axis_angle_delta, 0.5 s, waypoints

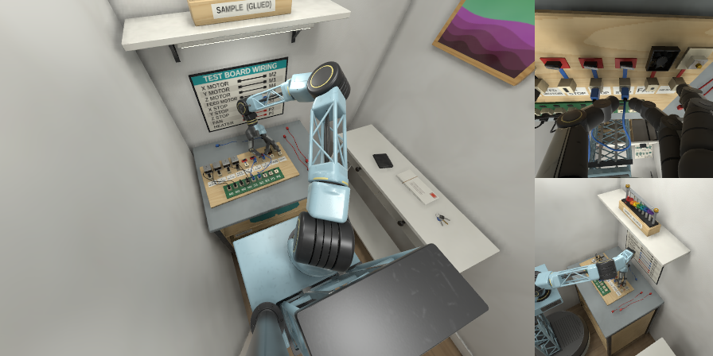R 666 -52 78, -53 -9 -84, 3 -100 8, 15, tips 0 -20 175, 30 95 177, 0 18 178, -30 95 177. Base. Camera 5 177 900, 50 -20 -84, -37 -93 0

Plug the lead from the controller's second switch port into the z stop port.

position: 2.1 0.4 5.6; gripper: 2.5; thumb: 0.0 -0.4 0.0; index: 0.0 2.6 -1.6; middle: 0.0 0.5 0.1; ring: 0.0 2.5 -1.5
base: 0.0 0.0 0.0
